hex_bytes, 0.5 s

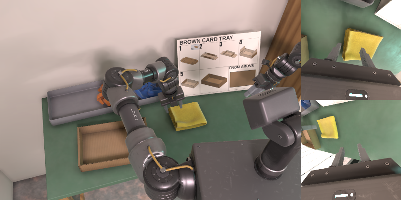R 434 1043 828, -50 86 -5, 81 49 33, 41. L 88 1126 818, 16 99 4, 95 -17 26, 58. Base. Camera 1203, -2 79 61, 100 2 0

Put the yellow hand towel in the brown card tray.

800800800800800800A127938228D97DA7F47FD780800800800
